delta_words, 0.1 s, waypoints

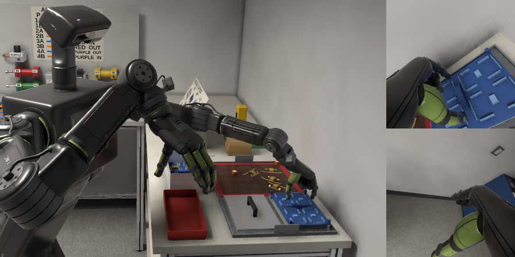R 0 391 818, 0 100 0, 91 0 -41, 96, tips 15 -12 123, 21 106 124, 4 106 125, -13 107 122, -28 104 102. L 396 682 1325, 0 100 0, -99 0 -13, 47, tips 15 -4 124, 15 -89 126, 6 -44 74, -9 -40 66, -21 -39 60. Base. Camera 754, 2 33 94, 100 -5 0

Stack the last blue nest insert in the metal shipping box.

R left 1 away 1 tipaway 0t500500500 L left 2 down 18 tipaway 0 close 11t500494500i500506500m500500500r500500499l500500499 B500500499
